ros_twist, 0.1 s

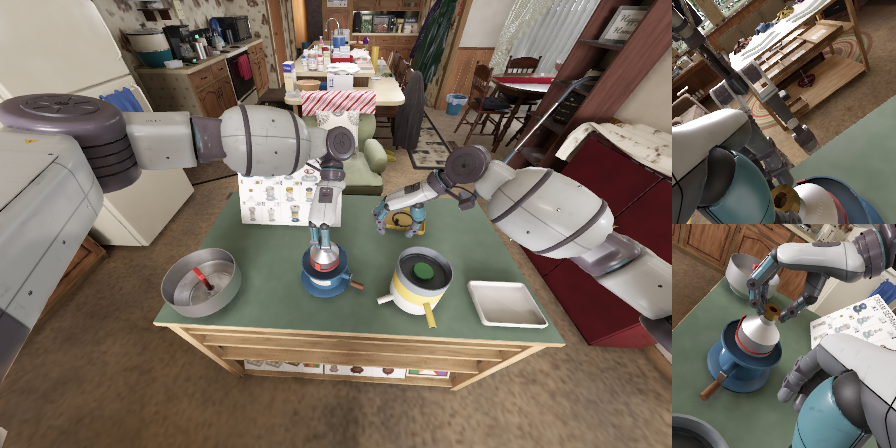R 649 -176 978, 0 0 -100, 26 97 0, 56, tips 21 20 153, 30 96 155, 6 96 154. L 614 37 978, 0 -1 -100, 99 -11 0, 25, tips 22 -34 153, 30 -81 154, 5 -79 154. Base. Head 0 45. Camera 191 0 1457, 71 0 -71, 0 -100 0

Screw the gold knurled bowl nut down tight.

right_twist: {linear: {x: 0.000, y: 0.000, z: 0.000}, angular: {x: 0.00, y: 0.00, z: 0.00}}
right_gripper: {position: 0.056}
right_thumb: {thumb_x: 0.000, thumb_y: 0.000, thumb_z: 0.000}
right_index: {index_x: 0.000, index_y: 0.000, index_z: 0.000}
right_middle: {middle_x: 0.000, middle_y: 0.000, middle_z: 0.000}
left_twist: {linear: {x: 0.000, y: 0.000, z: 0.000}, angular: {x: -0.01, y: 0.02, z: -0.54}}
left_gripper: {position: 0.010}
left_thumb: {thumb_x: 0.000, thumb_y: 0.000, thumb_z: 0.000}
left_index: {index_x: 0.000, index_y: 0.000, index_z: 0.000}
left_middle: {middle_x: 0.000, middle_y: 0.000, middle_z: 0.000}
cmd_vel: {linear: {x: 0.000, y: 0.000}, angular: {z: 0.00}}
head: {pan: 0.00, tilt: 0.00}
